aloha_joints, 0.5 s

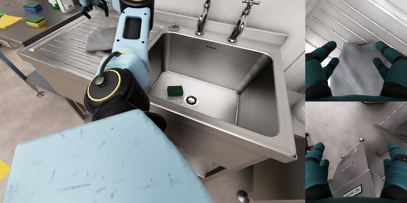R joints 145 54 -126 109 -59 91 136, 418 -242 1033, 0 0 -100, 0 100 0, 112, tips 19 -66 131, 19 66 131, -19 66 131, -19 -66 131. L joints 109 58 68 63 112 74 -134, 78 881 1021, 16 59 -79, 98 -18 6, 71, tips 19 43 131, 19 -44 131, -19 -44 131, -19 44 132. Torso joints 607. Camera 77 71 1298, 20 56 -80, 94 -34 0
[1.904, 1.017, 1.194, 1.092, 1.958, 1.286, -2.345, 0.63, 0.019, 0.043, 0.131, 0.019, -0.044, 0.131, -0.019, -0.044, 0.131, -0.019, 0.044, 0.132, 2.523, 0.941, -2.197, 1.909, -1.027, 1.596, 2.372, 1.00, 0.019, -0.066, 0.131, 0.019, 0.066, 0.131, -0.019, 0.066, 0.131, -0.019, -0.066, 0.131, 0.607]

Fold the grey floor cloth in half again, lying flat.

[2.045, 1.269, 1.181, 0.821, 2.125, 1.248, -2.418, 0.41, 0.019, 0.029, 0.131, 0.019, -0.028, 0.131, -0.019, -0.028, 0.131, -0.019, 0.029, 0.131, 2.522, 0.941, -2.197, 1.907, -1.027, 1.595, 2.371, 1.00, 0.019, -0.066, 0.131, 0.019, 0.066, 0.131, -0.019, 0.066, 0.131, -0.019, -0.066, 0.131, 0.607]
